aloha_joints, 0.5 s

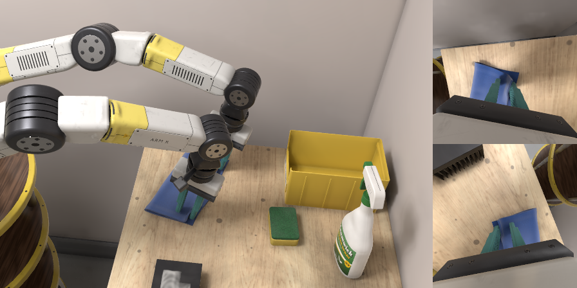R joints -3 56 16 62 -17 76 -53, 695 -31 925, -19 6 -98, -94 29 20, 26. L joints 2 65 17 41 -27 89 -95, 750 144 926, -19 6 -98, 94 -28 -20, 26. Camera 782 -890 1951, -2 73 -68, 99 9 5
[0.043, 1.129, 0.302, 0.716, -0.463, 1.547, -1.661, 0.24, -0.045, 0.973, 0.286, 1.086, -0.299, 1.325, -0.920, 0.24]

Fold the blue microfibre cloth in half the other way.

[0.032, 1.138, 0.296, 0.648, -0.446, 1.599, -1.614, 0.34, -0.047, 0.952, 0.276, 1.075, -0.284, 1.345, -0.868, 0.24]
